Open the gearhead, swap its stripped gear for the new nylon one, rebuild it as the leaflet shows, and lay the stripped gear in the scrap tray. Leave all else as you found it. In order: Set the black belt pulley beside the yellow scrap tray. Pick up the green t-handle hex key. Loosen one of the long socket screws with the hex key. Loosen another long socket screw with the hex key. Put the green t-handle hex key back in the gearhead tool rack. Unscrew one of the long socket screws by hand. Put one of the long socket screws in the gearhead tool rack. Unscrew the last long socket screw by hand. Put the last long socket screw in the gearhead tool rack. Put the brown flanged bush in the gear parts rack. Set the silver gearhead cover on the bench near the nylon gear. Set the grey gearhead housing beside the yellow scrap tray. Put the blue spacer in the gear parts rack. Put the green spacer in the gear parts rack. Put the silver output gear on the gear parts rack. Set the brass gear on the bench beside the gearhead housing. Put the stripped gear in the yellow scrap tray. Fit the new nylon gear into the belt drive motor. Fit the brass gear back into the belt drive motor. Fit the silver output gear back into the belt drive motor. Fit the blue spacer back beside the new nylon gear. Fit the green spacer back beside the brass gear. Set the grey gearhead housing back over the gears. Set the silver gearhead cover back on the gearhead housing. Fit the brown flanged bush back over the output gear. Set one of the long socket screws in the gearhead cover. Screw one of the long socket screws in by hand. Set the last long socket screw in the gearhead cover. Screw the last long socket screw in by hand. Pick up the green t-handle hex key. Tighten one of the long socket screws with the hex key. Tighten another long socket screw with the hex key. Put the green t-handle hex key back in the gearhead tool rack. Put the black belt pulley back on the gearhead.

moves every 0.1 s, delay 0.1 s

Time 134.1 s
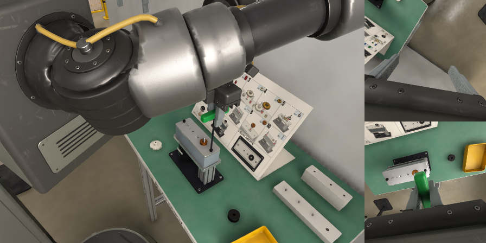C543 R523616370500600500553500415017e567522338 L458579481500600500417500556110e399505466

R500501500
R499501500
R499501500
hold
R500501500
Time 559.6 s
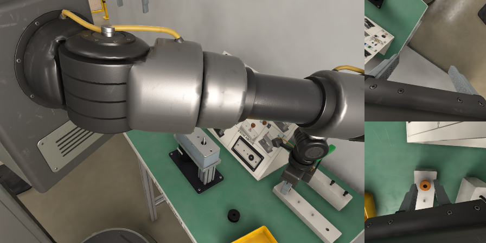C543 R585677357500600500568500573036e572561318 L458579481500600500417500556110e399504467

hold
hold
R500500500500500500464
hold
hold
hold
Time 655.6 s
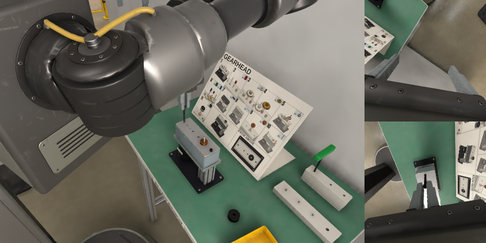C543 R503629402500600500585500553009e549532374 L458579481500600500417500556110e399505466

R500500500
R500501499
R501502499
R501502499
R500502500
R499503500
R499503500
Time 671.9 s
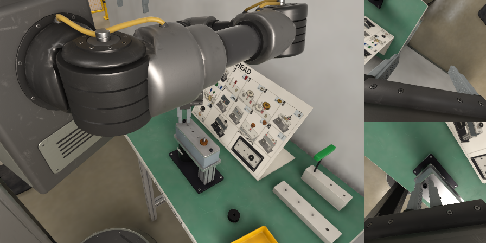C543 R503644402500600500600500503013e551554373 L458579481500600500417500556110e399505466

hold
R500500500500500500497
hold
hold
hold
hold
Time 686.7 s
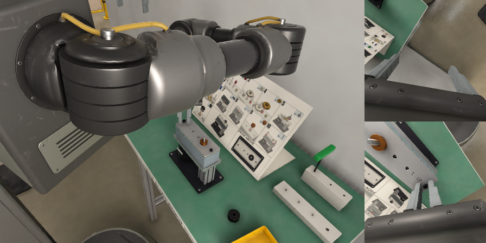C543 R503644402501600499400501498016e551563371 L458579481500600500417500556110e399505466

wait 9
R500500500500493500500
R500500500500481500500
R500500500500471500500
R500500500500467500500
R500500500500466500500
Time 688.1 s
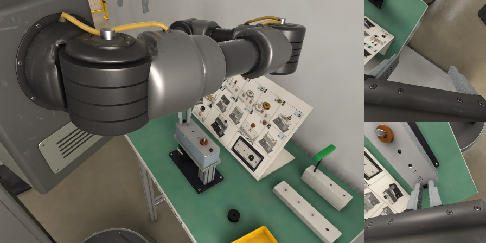C543 R503644402501600500403501476016e551563371 L458579481500600500417500556110e399505466

R500500500500467500500
R500499500500467500500
R500499500500466500500
R500500500500466500500
R500500500500467500500
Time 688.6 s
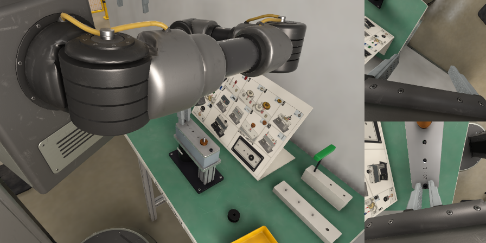C543 R503644402501600500433501426016e551562371 L458579481500600500417500556110e399505466

R500500500500467500500
R500500500500467500500
R500500500500467500500
R500500500500466500500
R500500500500467500500
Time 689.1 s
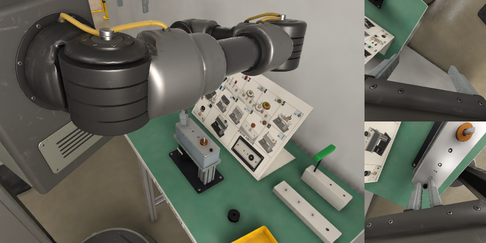C543 R503644402501600500484500401016e551561371 L458579481500600500417500556110e399505466

R500500500500467500500
R500499499500467500500
R500499499500466500500
R499500500500466500500
R499500500500467500500
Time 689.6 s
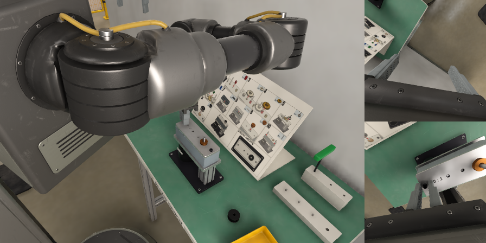C543 R503644402501600501541500409016e551560371 L458579481500600500417500556110e399505466

R499500500500467500500
R500500500500466500500
R500500500500466500500
R500500500500467500500
R500500500500467500500
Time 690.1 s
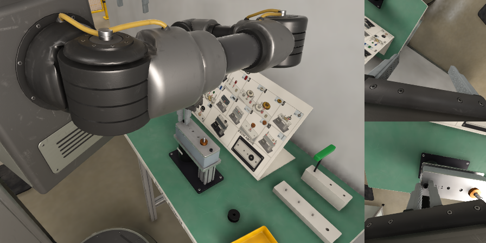C543 R503644402500600501585500447016e551559371 L458579481500600500417500556110e399505466

R500500500500467500500
R500499500500466500500
R500499500500473500500
R500500500500486500500
hold
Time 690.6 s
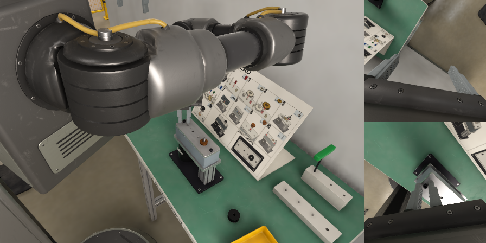C543 R503644402500600501600500499016e551558372 L458579481500600500417500556110e399505466

hold
hold
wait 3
R500500499500500500497
R500500499500500500497
R500500500500500500497
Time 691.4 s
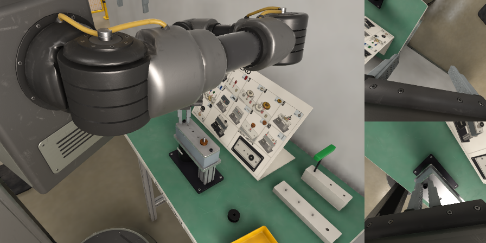C543 R503644402500600501600500502013e551558372 L458579481500600500417500556110e399505466

hold
R500499500500500500497
hold
hold
hold
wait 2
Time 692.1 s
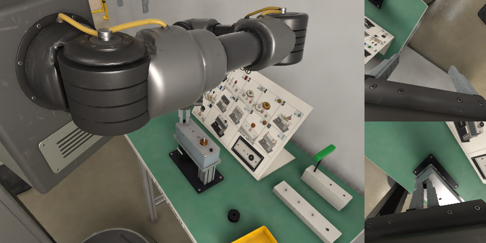C543 R503644402500600501600500502009e552558371 L458579481500600500417500556110e399505466

hold
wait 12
R500500500500509500500
R500500500500525500500
R500500500501537500500
R500500500501543500500
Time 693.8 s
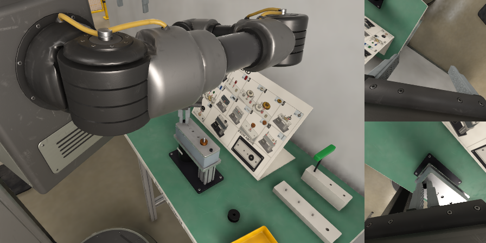C543 R503644402500600501598500482009e552558371 L458579481500600500417500556110e399505466

R500500500500544500500
R500500500500543500500
R500500500500543500500
R500500500500544500500
R500500500500543500500
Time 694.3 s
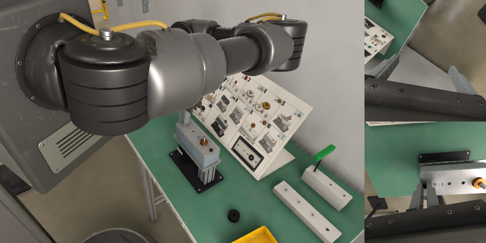C543 R503644402501600501559500420009e551561371 L458579481500600500417500556110e399505466

R500500500500543500500
R500500500500543500500
R500500500500543500500
R500500500500543500500
R500500500501543500500
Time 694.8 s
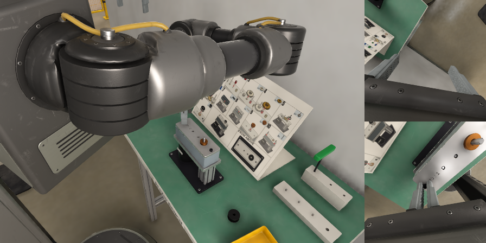C543 R503644402501600500489500401009e551563371 L458579481500600500417500556110e399505466

R500500500501544500500
R500500500500544500500
R500500500500544500500
R500500500500543500500
R500499500500542500500
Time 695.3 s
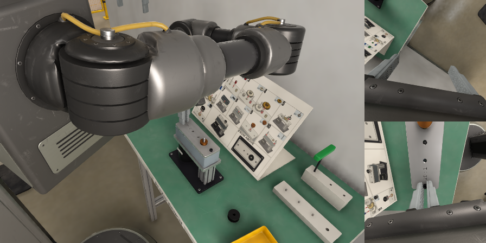C543 R503644402501600500424501435009e551563371 L458579481500600500417500556110e399505466

R500499500500542500500
R500499500500543500500
R500499500501534500500
R500499500501519500500
hold
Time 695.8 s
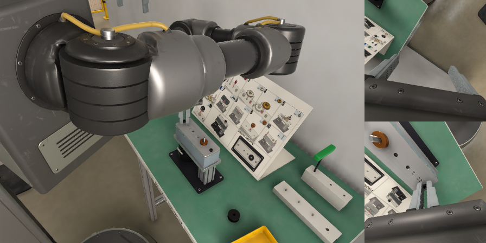C543 R503644402501600500400501496009e551563371 L458579481500600500417500556110e399505466

hold
hold
R500500500500500500507
hold
hold
hold
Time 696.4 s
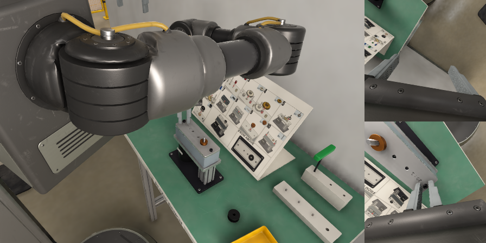C543 R503644402501600500400501498016e551563371 L458579481500600500417500556110e399505466

hold
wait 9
R500500500500493500500
R500500500500481500500
R500500500500471500500
R500499500500467500500
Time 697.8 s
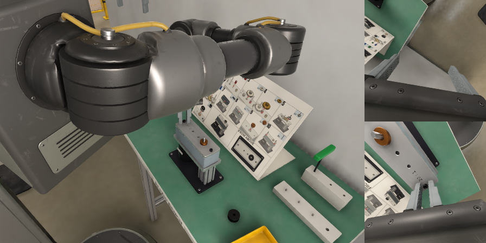C543 R503644402501600500402501482016e551563371 L458579481500600500417500556110e399505466

R500499500500467500500
R500500499500467500500
R500500499500466500500
R500500500500466500500
R500500501500466500500
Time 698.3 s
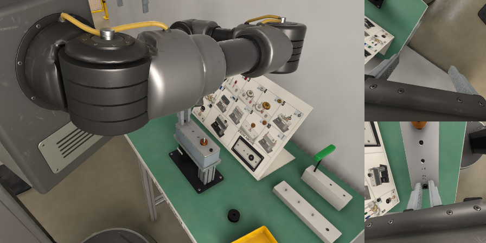C543 R503644402501600500428501431016e551562371 L458579481500600500417500556110e399505466

R500500500500466500500
R500500500500466500500
R500500500500467500500
R500500500500467500500
R500499500500467500500
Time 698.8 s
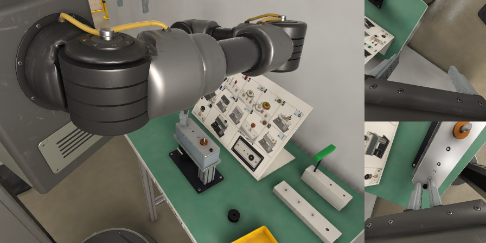C543 R503645402500600501478501402016e551561371 L458579481500600500417500556110e399505466

R500499500500466499500
R500500500500466499500
R499500500500467500500
R500500500500467500500
R500500499500467500500
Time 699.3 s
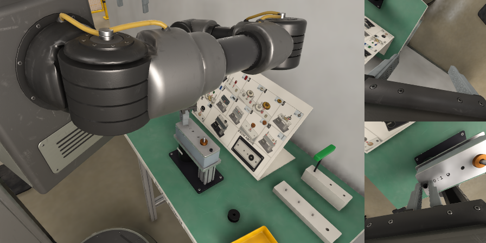C543 R503644402501600501535500406016e551560371 L458579481500600500417500556110e399505466

R500500499500466500500
R500500500500466500500
R500500500500467500500
R500500500500467500500
R500500500500466500500
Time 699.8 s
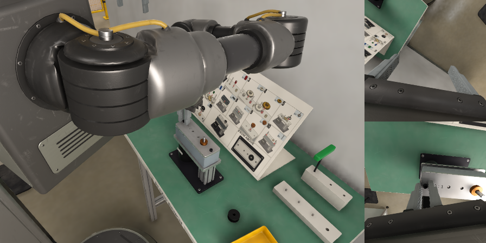C543 R503644402500600501580500441016e551559371 L458579481500600500417500556110e399505466

R500500500500466500500
R499499500500467500500
R499499500500467500500
R499500500500473500500
R500500499500485500500
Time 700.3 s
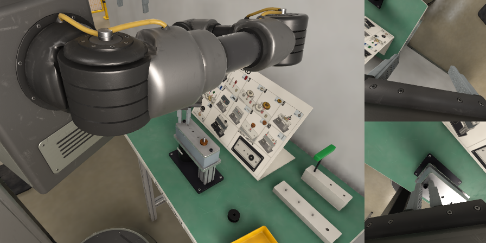C543 R503644402500600501600500494016e551558371 L458579481500600500417500556110e399505466

hold
hold
R500500500
hold
hold
R500500500
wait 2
R500500500500500500497
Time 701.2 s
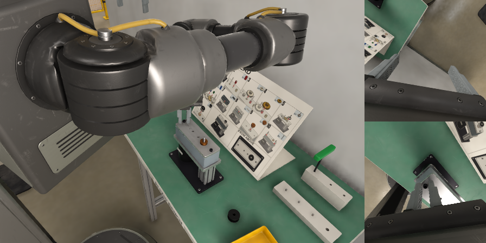C543 R503644402500600501600500502016e552558371 L458579481500600500417500556110e399505466

R500500500500500500497
R500500500500500500497
hold
R500500500500500500497
hold
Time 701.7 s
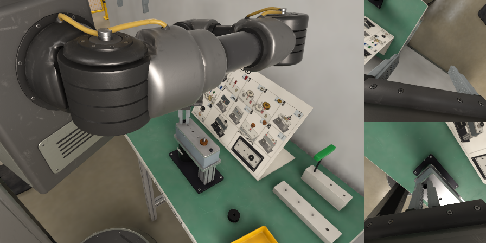C543 R503644402500600501600500502009e552558371 L458579481500600500417500556110e399505466

hold
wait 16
R500500500500509500500
R500500500500525500500
R500500500500538500500
R500500500500543500500
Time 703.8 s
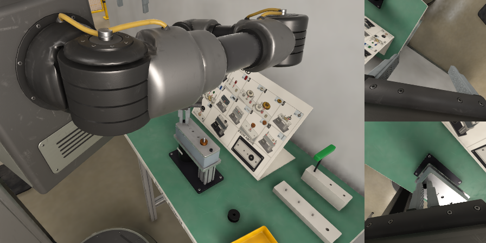C543 R503644402500600501598500481009e552558371 L458579481500600500417500556110e399505466

R500500500500543500500
R500500500500543500500
R500500500500543500500
R500500500500543500500
R500500500501543500500
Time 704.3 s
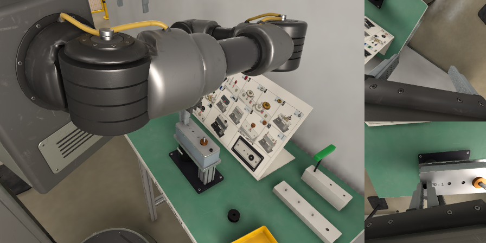C543 R503644402501600501559500419009e551561371 L458579481500600500417500556110e399505466

R500500500501544500500
R500500500500543500500
R500500500500543500500
R500500500500543500500
R500500500500543500500
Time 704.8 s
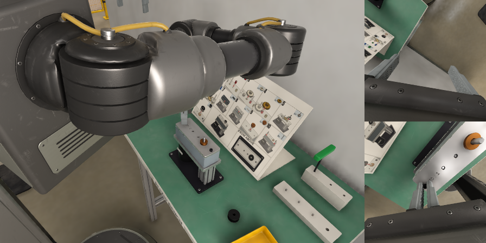C543 R503644402501600501488501401009e551563371 L458579481500600500417500556110e399505466

R500500500500543500500
R500500500501543500500
R500500500501543500500
R500500500500543500500
R500500500500544501500
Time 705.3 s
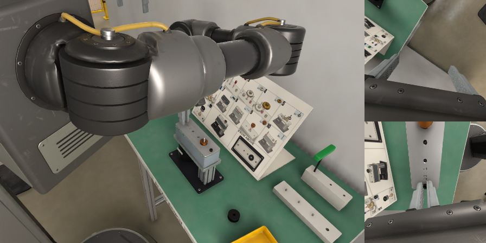C543 R503645402501600500424501435009e551563371 L458579481500600500417500556110e399505466

R500500500500543500500
R500500500500543500500
R500500500500534500500
R500500500501519500500
hold
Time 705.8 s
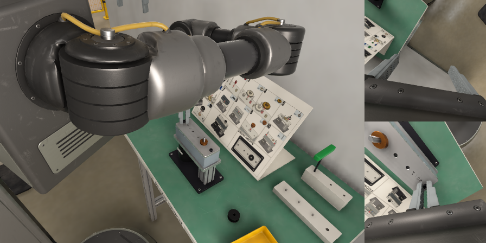C543 R503645402501600499400501496009e551563371 L458579481500600500417500556110e399505466

hold
hold
R500500500500500500507
hold
hold
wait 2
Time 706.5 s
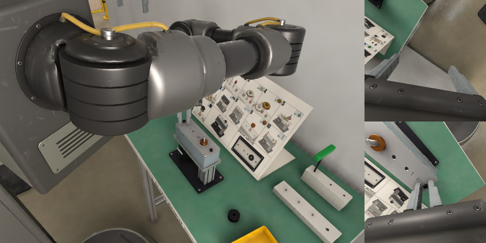C543 R503645402501600500400501499016e551563371 L458579481500600500417500556110e399505466

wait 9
R500500500500493500500
R500500500500481500500
R500500500500471500500
R500500500500467500500
R500500500500466500500
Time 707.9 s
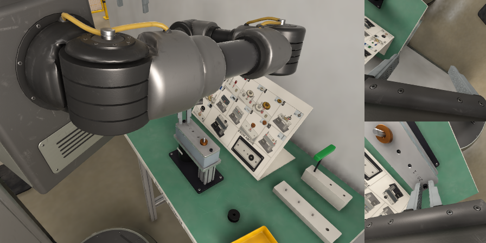C543 R503645402501600500403501477016e551563371 L458579481500600500417500556110e399505466

R500500500500466500500
R500500499500466500500
R500500499500467500500
R500499500500467500500
R500499500500467500500
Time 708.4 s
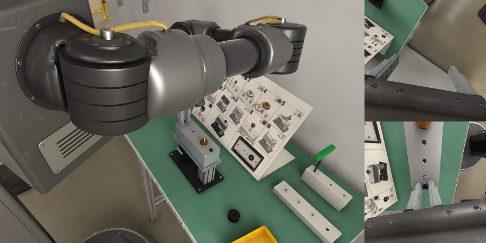C543 R503645402501600501432501427016e551562371 L458579481500600500417500556110e399505466

R500500500500466500500
R500500500500466500500
R500500500500467500500
R500500500500467499500
R499500500500467499500
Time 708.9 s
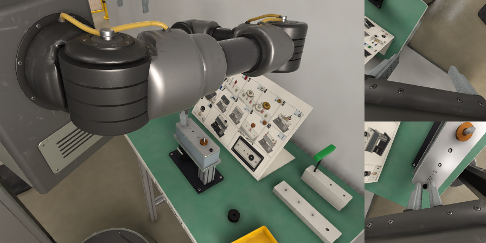C543 R503645402500600501483501401016e552561371 L458579481500600500417500556110e399505466

R499499500500467500500
R500499500500466500500
R501500500500466500500
R500500500500467500500
R500500500500467500500
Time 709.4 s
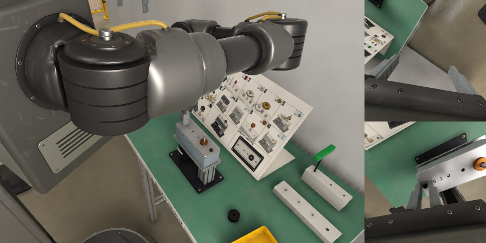C543 R503644402500600501540501408016e551560371 L458579481500600500417500556110e399505466

R499500500500467500500
R499500500500466500500
R500500500500466500500
R501500500500467500500
R501500500500467500500
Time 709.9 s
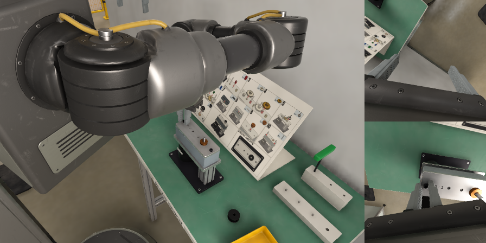C543 R503645402500600501584501445016e552559371 L458579481500600500417500556110e399505466

R500500500500467500500
R499500500500466500500
R499499500500473500500
hold
R500500499500496500500
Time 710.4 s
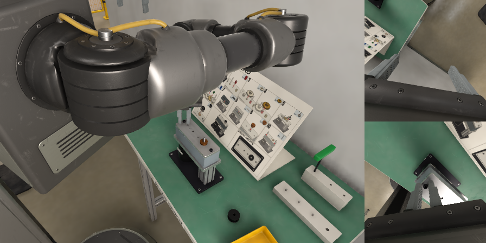C543 R503645402500600501600500498016e552558371 L458579481500600500417500556110e399505466

hold
hold
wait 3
R500500500500500500497
R500500500500500500497
hold
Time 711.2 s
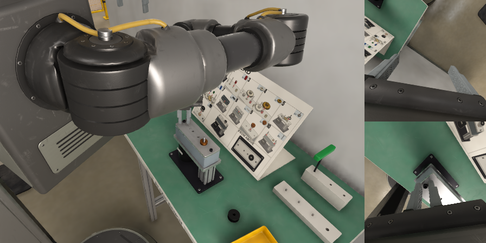C543 R503645402500600501600500501016e552558371 L458579481500600500417500556110e399505466

R500500500500500500497
hold
R500499500500500500497
hold
hold
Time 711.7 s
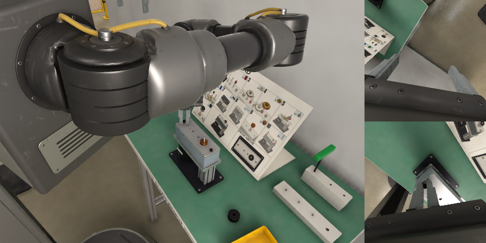C543 R503645402499600501600500501009e552558371 L458579481500600500417500556110e399505466

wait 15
R500499500500507500500
R500499500500519500500
R500499500500529500500
R500499500500533500500
R500499500500534500500
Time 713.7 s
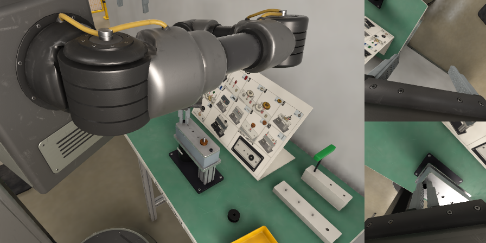C543 R503645402500600500598501479009e552559371 L458579481500600500417500556110e399505466

R500499500500534500500
R500499500500533500500
R500499500500533500500
R500499500500533500500
R500499500500527500500
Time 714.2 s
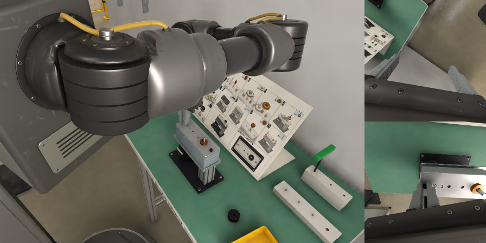C543 R503645402500600501570501429009e552561370 L458579481500600500417500556110e399505466

R500499500500515500500
hold
hold
hold
R500499500501500500507e499505499
